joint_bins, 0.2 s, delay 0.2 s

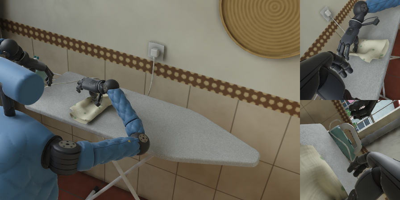R joints 86 34 -58 100 89 -50 -35, 615 -17 919, 38 36 -85, 1 92 39, 66, tips 16 5 124, 27 87 124, 6 88 124, -16 88 121. L joints 151 50 -99 127 104 -66 45, 451 123 1022, 0 0 -100, -81 59 0, 60, tips 17 -9 123, 27 -85 124, 6 -85 124, -16 -85 121. Torso joints 175. Camera -645 -861 1930, 77 31 -56, 42 -91 7

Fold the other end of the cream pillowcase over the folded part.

129 124 129 117 132 126 119 176 128 128 128 128 128 128 128 128 128 128 128 128 128 128 128 128 128 128 128 158 128 128 128 128 128 128 128 128 128 128 128 128 128
